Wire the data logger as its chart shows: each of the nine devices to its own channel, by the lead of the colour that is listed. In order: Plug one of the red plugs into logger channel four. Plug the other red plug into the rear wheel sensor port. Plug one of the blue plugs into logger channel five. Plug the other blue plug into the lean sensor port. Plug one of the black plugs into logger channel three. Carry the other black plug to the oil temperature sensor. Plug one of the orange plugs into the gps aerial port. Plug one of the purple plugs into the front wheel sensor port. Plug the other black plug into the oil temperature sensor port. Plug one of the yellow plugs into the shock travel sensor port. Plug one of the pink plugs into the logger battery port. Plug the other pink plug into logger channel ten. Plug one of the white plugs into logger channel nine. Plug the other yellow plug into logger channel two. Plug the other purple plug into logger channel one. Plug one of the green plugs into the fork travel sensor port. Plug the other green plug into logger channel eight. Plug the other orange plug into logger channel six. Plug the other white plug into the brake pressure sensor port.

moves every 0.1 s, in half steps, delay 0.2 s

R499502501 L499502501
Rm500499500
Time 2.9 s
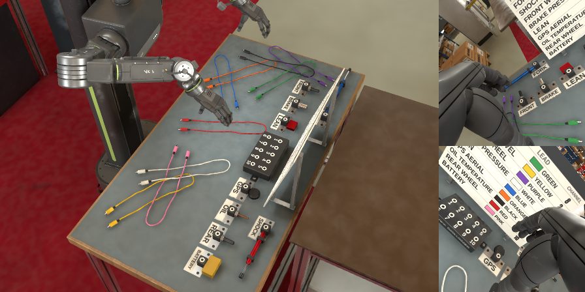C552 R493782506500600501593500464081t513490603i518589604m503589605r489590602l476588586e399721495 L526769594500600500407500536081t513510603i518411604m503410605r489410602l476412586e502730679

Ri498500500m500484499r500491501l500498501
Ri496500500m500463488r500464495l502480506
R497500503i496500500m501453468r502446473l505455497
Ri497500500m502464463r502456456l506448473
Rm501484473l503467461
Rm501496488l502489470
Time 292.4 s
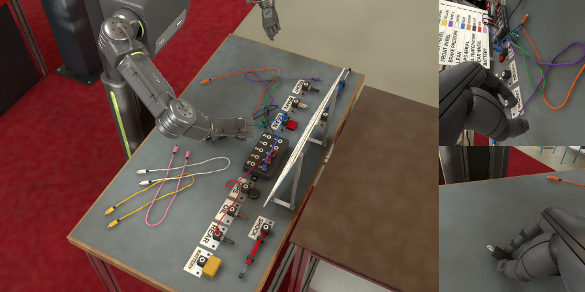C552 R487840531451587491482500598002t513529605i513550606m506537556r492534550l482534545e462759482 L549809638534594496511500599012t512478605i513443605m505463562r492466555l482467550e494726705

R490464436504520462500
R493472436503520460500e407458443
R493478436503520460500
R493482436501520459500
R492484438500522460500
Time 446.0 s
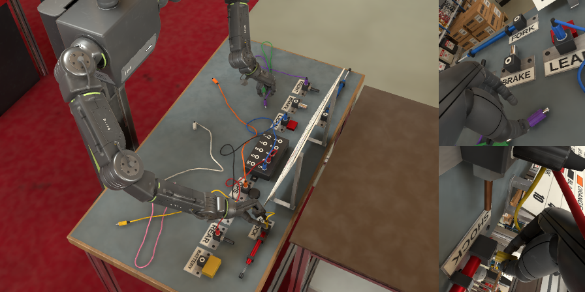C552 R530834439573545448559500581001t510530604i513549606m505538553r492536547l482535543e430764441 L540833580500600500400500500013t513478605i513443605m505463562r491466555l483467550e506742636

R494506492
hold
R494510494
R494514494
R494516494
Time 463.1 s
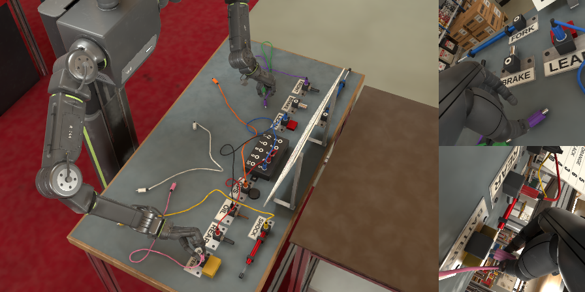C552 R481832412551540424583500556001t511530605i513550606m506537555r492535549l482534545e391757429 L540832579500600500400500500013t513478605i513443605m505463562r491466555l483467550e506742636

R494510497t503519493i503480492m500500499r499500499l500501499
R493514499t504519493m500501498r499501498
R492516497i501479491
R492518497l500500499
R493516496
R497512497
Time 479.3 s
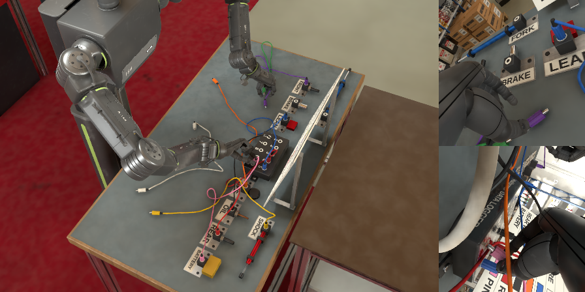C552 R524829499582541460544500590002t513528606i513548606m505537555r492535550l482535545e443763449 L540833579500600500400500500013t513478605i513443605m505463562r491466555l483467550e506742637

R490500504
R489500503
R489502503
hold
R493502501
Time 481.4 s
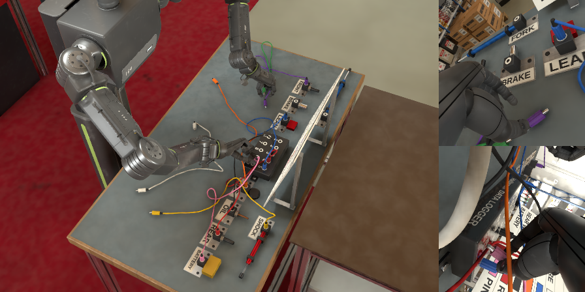C552 R525829499582541460544500590002t513528606i513548606m505537555r492535550l482535545e444762450 L540833579500600500400500500013t513478605i513443605m505463562r491466555l483467550e506742636

R499508499
hold
hold
hold
R494504500
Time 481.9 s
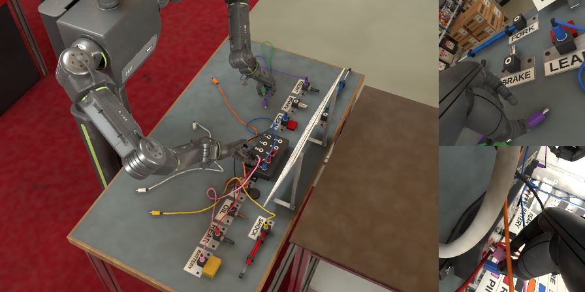C552 R525830499582541460544500590002t512529606i513549607m505537555r492535550l482535545e444763450 L540833579500600500400500500013t513478605i513443605m505463562r491466555l483467550e506742636

R494506500
R490506501
R489506503
R486504503
R486504503
R486504503
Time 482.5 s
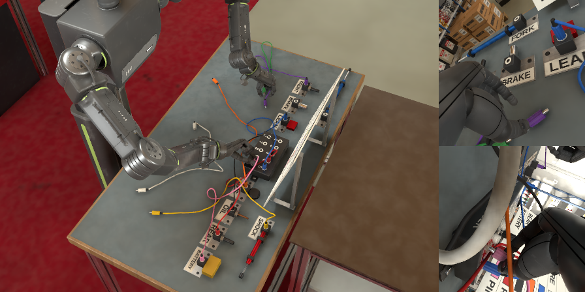C552 R524830499582541460544500590002t511529605i513549607m505537555r492535550l482535545e443763450 L540833579500600500400500500013t513478605i513443605m505463562r491466555l483467550e506742636

R486504503
R489506503
R490508501
hold
hold
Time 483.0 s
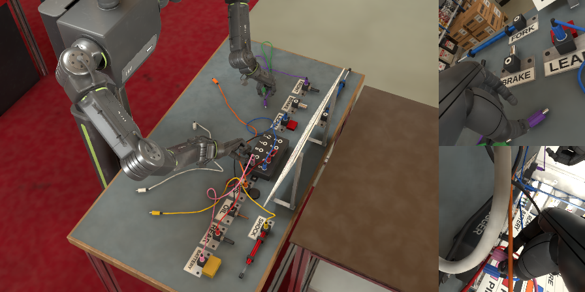C552 R522830500582541460544500590002t511529605i513549607m505537555r492535550l482535545e442764450 L540833579500600500400500500013t513478605i513443605m505463562r491466555l483467550e506742636

hold
R500504497
hold
R500506497
hold
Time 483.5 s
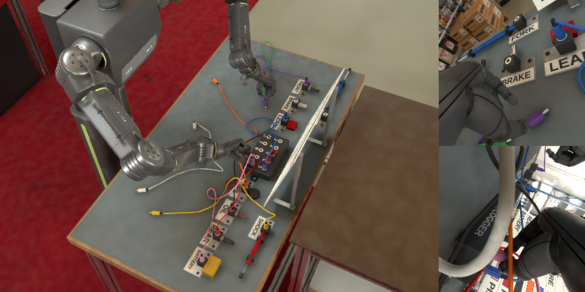C552 R522831500582541460544500590002t511529605i513549607m505537555r492535550l482535545e442764450 L540833579500600500400500500013t513478605i513443605m505463562r491466555l483467550e506742636

hold
hold
Rt503515495i503483494
R496506496t504522491i504477490
R496510496t505525490i505474488m500500499r500501498l500500499
R496516493m500500498
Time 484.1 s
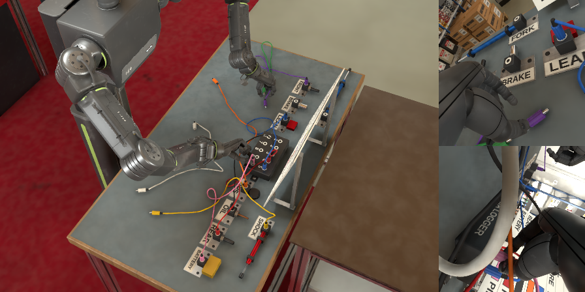C552 R522831500582541460544500590001t510530605i513549607m505537555r492535550l482535545e442764450 L540833579500600500400500500013t513478605i513443605m505463562r491466555l483467550e506742636

R494518494l500500498
R494520494t505523490r500500499
R494520494
R497518494
R496514496
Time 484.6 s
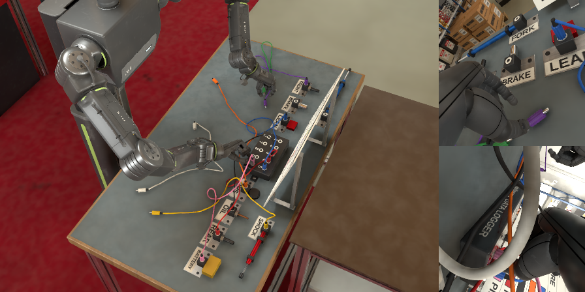C552 R522832500582541461543499590000t510531605i513550607m505538554r492536548l482535543e442765450 L540833580500600500400500500013t513478605i513443605m505463562r491466555l483467550e506742636

hold
hold
R496508499t506520492i505475490l500500501
R499504501t505509497i502487495m500500502r500500502
R499502501t504496500i500501498m500499506r500497504l500499504
R496502501t504492500i500506498m500499505r500499504l501498506
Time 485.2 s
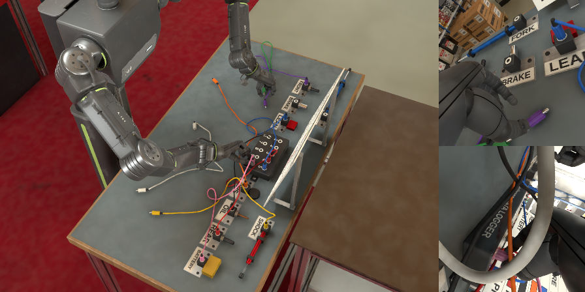C552 R522833500582541460544499590000t509531604i513550607m505537554r492536547l482535543e442766451 L540833579500600500400500500013t513478605i513443605m505463562r491466555l483467550e506742636

R490500504t504493500i500507499r500499503e506490497
R483492506t502494500i500506499m500500502r500500502
R477480511t500498500i499502500m500500502r500500502
R473470513l500500501
R470458516m500500502r500500502
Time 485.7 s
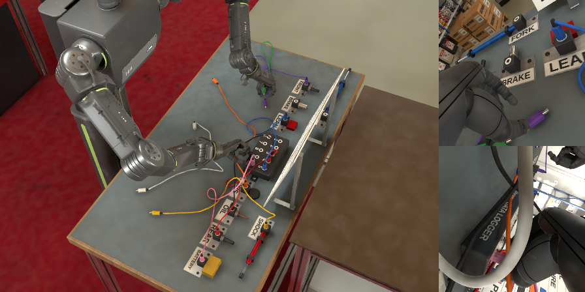C552 R520831501582541460544500590012t513522605i513557605m505536560r492534553l482533549e442764450 L540833579500600500400500500013t513478605i513443605m505463562r491466555l483467550e506742636

R467448516i500499500
R466442517m500500502e499468476
R467444516r500500501
R476462510
hold
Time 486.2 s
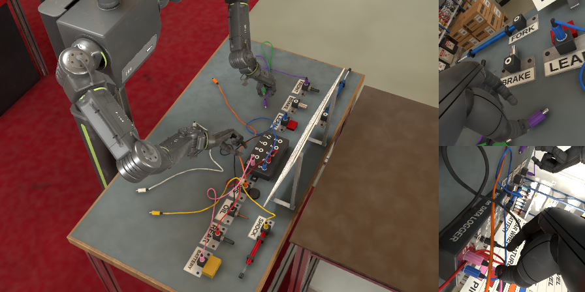C552 R513820505582541460544500590011t513523605i512556605m505536562r492534555l482533550e441759445 L540832579500600500400500500013t513478605i513443605m505463562r491466555l483467550e506741636

hold
R497500500
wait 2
R489498500
R479494499
R462492499501498501500
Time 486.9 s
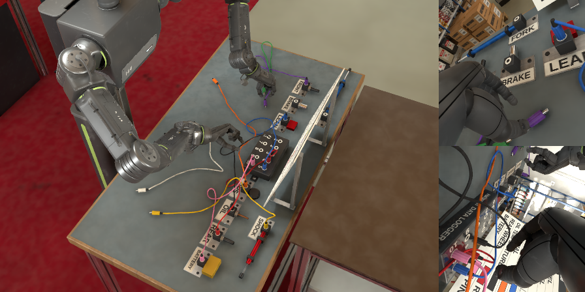C552 R512817505582541460544500590011t513523605i512556605m505536562r492534555l482533550e441758444 L540833579500600500400500500013t513478605i513443605m505463562r491466555l483467550e506742636

R446492497503496506500
R426494491506492511500e469476463
R411496484507490518500
R402502476511486525500e428470442
R400508467513482533500
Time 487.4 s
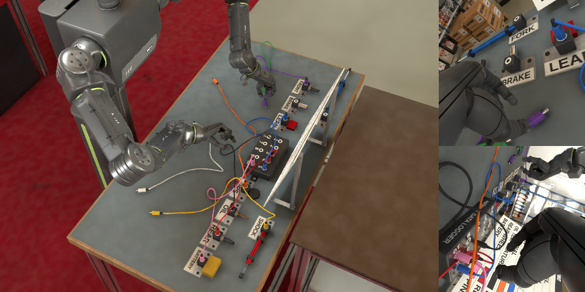C552 R501816505581546464541500591011t513523605i512556605m505536562r492534555l482533550e435755438 L540833579500600500400500500013t513478605i513443605m505463562r491466555l483467550e506742636

R400512462513480535500e401460443
R401514460513478538500
R404514460513478541500e412448457
R407514460511478542500
R412514460510478541500
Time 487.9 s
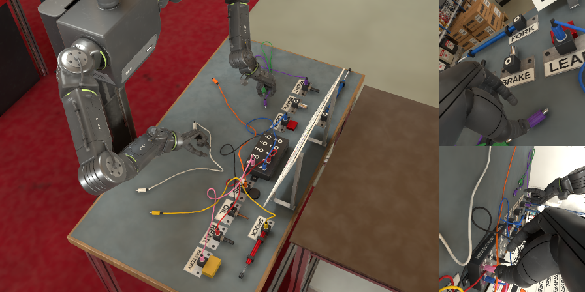C552 R482818499573565477529500596011t513523605i512556605m505536562r492534555l482533550e419749428 L540832579500600500400500500013t513478605i513443605m505463562r491466555l483467550e506741636

R417514462508478540500
R435512469506482534500
R452510474504488527500
R466510480501490521500e510460496
R469510480500492520500e503470497
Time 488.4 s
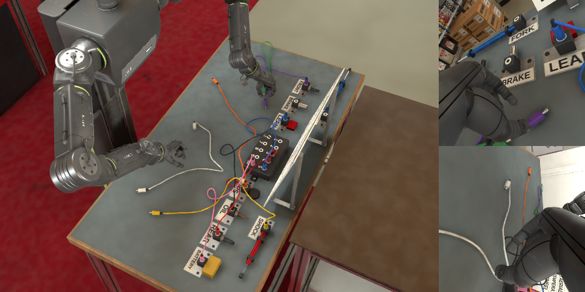C552 R463821492553584493513500599011t513523605i513556605m505536562r492534555l482533550e409736423 L540832579500600500400500500013t513478605i513443605m505463562r491466555l483467550e506742636

R469508483501492518500e494478497
R470506484501492516500e489482497
R473504487501492516500e486486497
R473506487500492514500e486488497
R472506489501492516500e489490497
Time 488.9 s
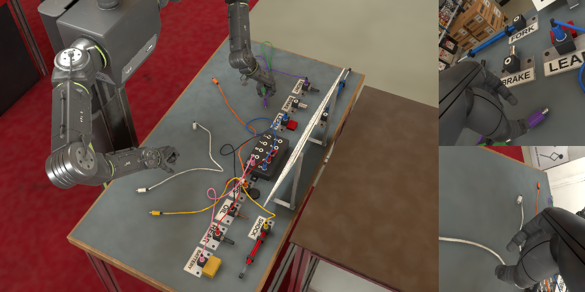C552 R455823488541591497507500600011t513523605i513556605m505536562r492534555l482533550e408731422 L540832579500600500400500500013t513478605i513443605m505463562r491466555l483467550e506741636

R470506490501492516500
R467506487501490518500e483494497
R452508480500486525500e463504497
R435512474500482534500e451514499
R424520472499480538500e453520501
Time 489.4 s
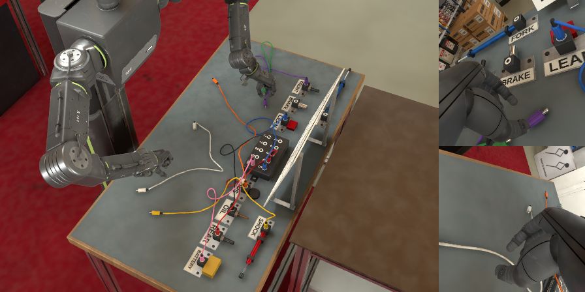C552 R448824484528596500500501600011t513523605i513556605m505536562r492534555l482533550e403730421 L540832579500600501400500500013t513478605i513443605m505463562r491466555l483467550e506742637

R427528472497480537500e467524504
R436540476497484531500
R451544484497488523500e493530504
R466540494
R479532499
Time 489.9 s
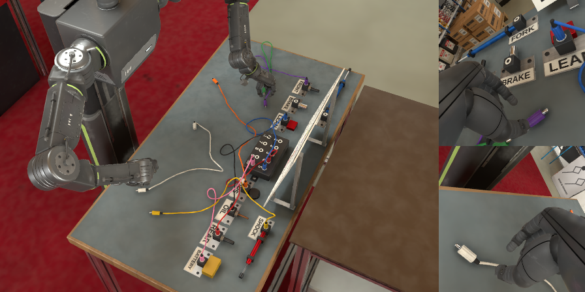C552 R434829479505600501487500599011t513523605i513556605m505536562r492534555l482533550e397734422 L540832579500600500400500500013t513478605i513443605m505463562r491466555l483467550e506741636

R489518500
hold
hold
hold
R500508503e496508501
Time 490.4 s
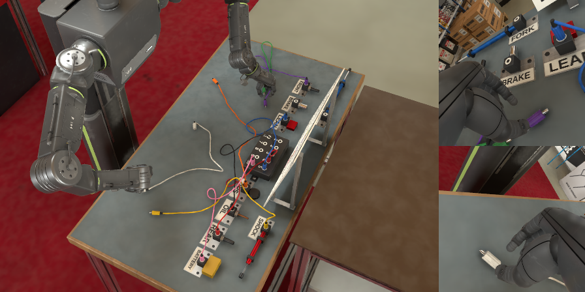C552 R429835478500600500484500599011t513523605i513556605m505536562r492534555l482533550e397738422 L540832579500600500400500500013t513478605i513443605m505463562r491466555l483467550e506742636

R501516504
R500526506500502500500e497522506
R500532506500504500500
R499534504e497526508
R499532501
R499524501
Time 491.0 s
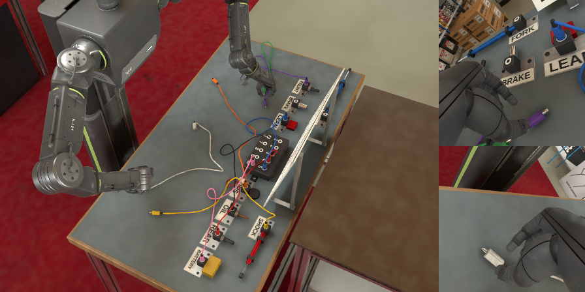C552 R429839479500600500485500599011t513523605i513556605m505536562r492534555l482533550e397743423 L540832579500600500400500500013t513478605i513443605m505463562r491466555l483467550e506742636

R501516501
hold
hold
R499504501
Rt500503500i500498500
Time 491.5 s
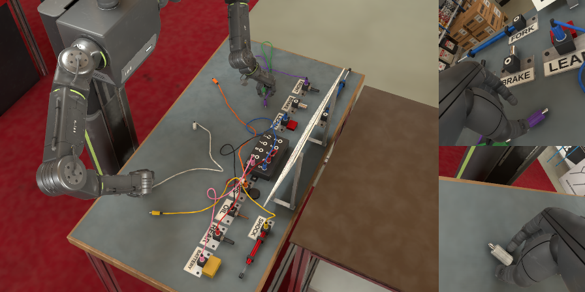C552 R430843479500600500486500599011t513523605i513556605m505536562r492534555l482533550e398745424 L540832579500600500400500500013t513478605i513443605m505463562r491466555l483467550e506741636

Rt500505500i500496500
hold
Rt500506499i501496500
Rt500507499i501496500
Ri500496500
Ri500496500
Rt500502499i500497499m500500499
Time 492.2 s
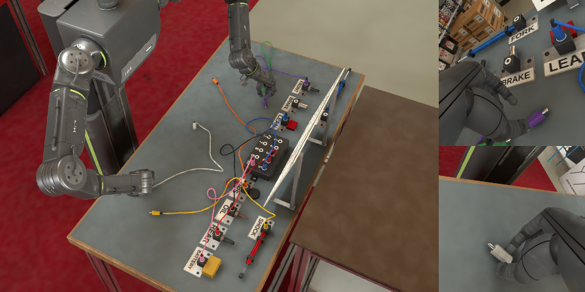C552 R430843479500600500486500599003t513528604i513551605m505536563r492534555l482533550e398745424 L540833579500600500400500500013t513478605i513443605m505463562r491466555l483467550e506741636

R499504499500500503500t501505498i501495498m500500498r500500498l500500498
R500504500499500510500m500500497
R501504501496500518500t501507498i501494498r500500497
R503504500496500527500m500500497l501500498
R504504501494500534500r500500498
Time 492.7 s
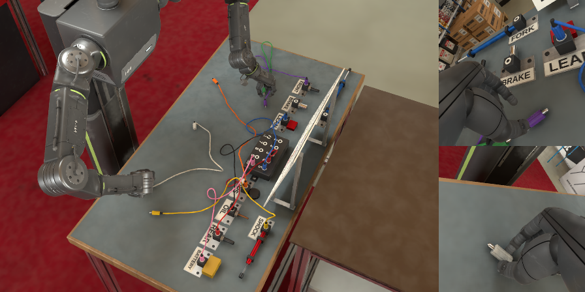C552 R429843479496600500486500599002t513528604i513550605m505536560r492534554l482533548e398745424 L540832579500600500400500500013t513478605i513443605m505463562r491466555l483467550e506741636

R504504501494500540500m500500497r500500498l500501498
R504504501494500542500
R504504501494500542500
R504506501494500540500t501506499m500500499r500501499l500501499
R504506501493500535500
